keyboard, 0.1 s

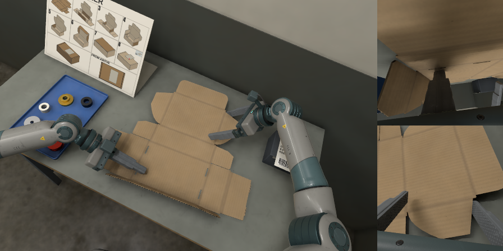R 234 766 451, -51 82 25, 58 11 81, 128. L -46 787 270, 82 50 -27, 31 0 95, 0. Camera 806, 12 86 49, 99 -14 0

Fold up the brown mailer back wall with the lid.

-
